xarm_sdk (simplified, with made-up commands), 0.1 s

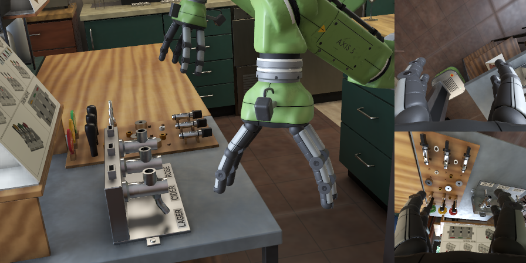R 470 -220 213, 33 8 -94, -24 97 0, 126, tips 18 -73 147, 18 73 147, -18 73 147, -18 -73 147. L 423 360 168, 11 16 -98, 84 -54 0, 126, tips 18 74 147, 18 -74 147, -18 -74 147, -18 74 147. Base. Camera 607 924 501, -13 -92 -38, -98 17 -7
right.set_servo_cartesian([470.0, -219.7, 212.8, 179.8, 19.9, -166.1])
right.set_gripper_position(850)
right.move_thumb(18.4, -73.0, 146.7)
right.move_index(18.4, 73.1, 146.8)
right.move_middle(-18.4, 73.1, 146.8)
right.move_ring(-18.4, -73.1, 146.8)
left.set_servo_cartesian([422.8, 359.5, 168.2, 180.0, -11.2, 57.2])
left.set_gripper_position(850)
left.move_thumb(18.4, 74.0, 146.6)
left.move_index(18.4, -74.1, 146.5)
left.move_middle(-18.4, -74.1, 146.5)
left.move_ring(-18.4, 74.1, 146.5)
base.move(0.0, 0.0, 0.0)

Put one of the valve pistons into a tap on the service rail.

right.set_servo_cartesian([462.8, -218.4, 213.0, 179.3, 17.4, -167.3])
right.set_gripper_position(734)
right.move_thumb(18.4, -60.9, 146.8)
right.move_index(18.4, 61.1, 146.8)
right.move_middle(-18.4, 61.1, 146.8)
right.move_ring(-18.4, -61.1, 146.8)
left.set_servo_cartesian([422.3, 359.6, 168.5, 179.9, -11.3, 57.2])
base.move(0.1, 0.1, 0.0)
